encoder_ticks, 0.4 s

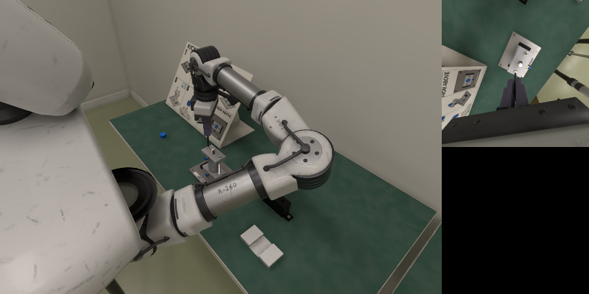R joints 29 110 -70 118 -63 97 139, 553 222 178, 0 0 -100, -70 -71 0, 5. Torso joints 578. Base. Camera 231 -327 669, 42 62 -66, 83 -55 1
2381,3301,1250,3396,1331,3149,3629,5,578,0,0,2048

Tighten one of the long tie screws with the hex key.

2363,3252,1274,3395,1303,3194,3111,1,578,0,0,2048
